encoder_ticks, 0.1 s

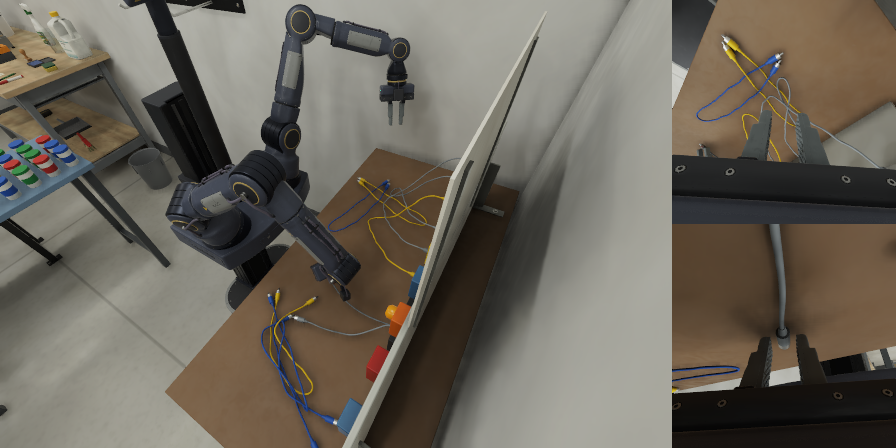R joints -20 61 -20 89 23 69 -157, 387 -56 821, -57 31 -76, -48 -88 0, 25. L joints 80 12 49 87 -9 74 -89, 379 464 1057, 17 -25 -95, 83 55 0, 25. Torso joints 513. Base. Camera 753 -469 1652, -39 53 -76, 85 53 -6
1824,2747,1815,3064,2314,2834,266,25,2956,2184,2607,3040,1947,2890,1039,25,513,0,0,2048

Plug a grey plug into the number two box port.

1824,2749,1816,3062,2314,2833,266,0,2956,2184,2607,3039,1947,2890,1040,25,513,0,0,2048
